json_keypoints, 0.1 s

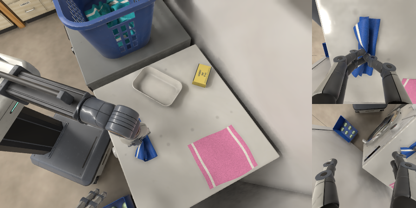R 644 -107 1024, 0 0 -100, 0 100 0, 126, tips 0 -75 146, 12 74 147, -12 74 147. L 664 155 889, -1 0 -100, 71 71 -1, 0, tips 0 7 146, 12 -5 147, -12 -5 147. Camera 801 94 1508, -18 32 -93, 94 33 -7
{"right": {"points": [644.7, -107.0, 1143.8, 644.5, -180.1, 1023.8, 644.4, -34.0, 1023.8], "thumb": [0.0, -74.9, 145.6], "index": [11.5, 73.6, 146.7], "middle": [-11.5, 73.6, 146.7]}, "left": {"points": [665.4, 155.2, 1009.4, 671.4, 162.3, 889.4, 657.3, 148.1, 889.5], "thumb": [0.0, 7.1, 145.9], "index": [11.5, -5.2, 147.1], "middle": [-11.5, -4.7, 147.0]}}

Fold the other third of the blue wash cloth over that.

{"right": {"points": [644.6, -107.0, 1143.7, 644.5, -180.1, 1023.8, 644.4, -34.0, 1023.7]}, "left": {"points": [665.6, 155.7, 1009.9, 671.3, 163.0, 889.8, 657.7, 148.4, 890.0], "thumb": [0.0, -2.2, 141.9], "index": [11.5, 1.8, 144.1], "middle": [-11.5, 2.4, 144.0]}}
